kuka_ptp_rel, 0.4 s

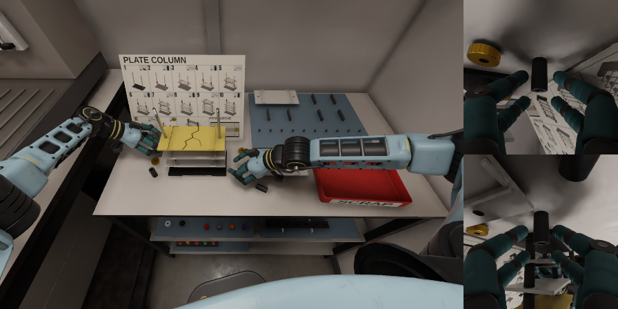R joints 70 65 -102 121 -126 26 106, 452 -119 40, 41 55 -72, -80 60 0, 28, tips 18 -22 131, 19 22 131, -19 22 131, -19 -21 131. L joints 70 25 -84 39 -54 63 5, 630 130 38, 10 -69 -72, 99 15 0, 28, tips 18 22 131, 19 -22 131, -19 -21 131, -19 21 131. Torso joints 763. Base. Camera 126 -18 575, 58 -14 -80, -24 -97 0

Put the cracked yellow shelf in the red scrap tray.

R: PTP_REL {A1 8.17, A2 3.01, A3 3.89, A4 8.31, A5 11.12, A6 12.40, A7 -3.81}
R: GRIP(97.7)
R: SET_thumb({thumb_x 0.0, thumb_y -39.1, thumb_z 0.2})
R: SET_index({index_x 0.0, index_y 40.0, index_z 0.3})
R: SET_middle({middle_x 0.0, middle_y 39.8, middle_z 0.3})
R: SET_ring({ring_x 0.0, ring_y -40.1, ring_z 0.1})
L: PTP_REL {A1 3.73, A2 6.06, A3 -0.91, A4 9.66, A5 -1.57, A6 0.67, A7 5.73}
L: GRIP(32.0)
L: SET_thumb({thumb_x 0.0, thumb_y 1.7, thumb_z 0.0})
L: SET_index({index_x 0.0, index_y -2.2, index_z 0.0})
L: SET_middle({middle_x 0.0, middle_y -2.9, middle_z -0.1})
L: SET_ring({ring_x 0.0, ring_y 2.6, ring_z -0.1})
